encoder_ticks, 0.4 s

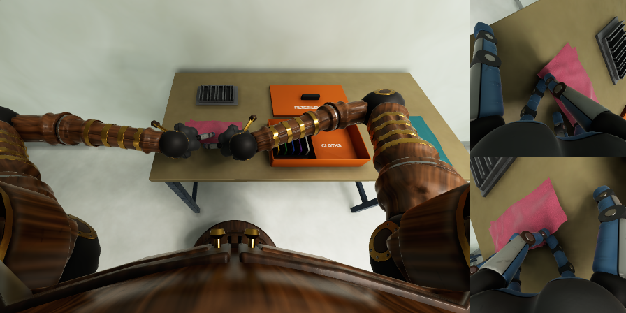R joints 31 74 -112 136 26 -91 -83, 538 15 878, 60 14 -79, -77 -18 -61, 0, tips 0 -8 181, 115 0 177, -1 9 179, -116 0 177. L joints 55 81 -120 144 24 -92 -71, 546 212 879, 60 13 -79, 77 18 61, 0, tips 0 3 181, 127 0 172, -1 -13 181, -116 0 177. Torso joints 304. Base. Head 0 61. Camera 101 1 1530, 48 0 -88, 0 -100 0
2395,2895,771,3595,2340,1011,1104,0,0,-8,181,115,0,177,-1,9,179,-116,0,177,2673,2971,687,3682,2324,999,1240,0,0,3,181,127,0,172,-1,-13,181,-116,0,177,304,0,0,2048,2047,2743

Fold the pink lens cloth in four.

2394,2892,762,3601,2325,1004,1112,31,0,-27,180,144,0,159,0,26,179,-140,0,162,2672,2968,679,3686,2314,992,1245,27,0,26,179,141,0,162,0,-25,179,-139,0,163,304,0,0,2048,2047,2742
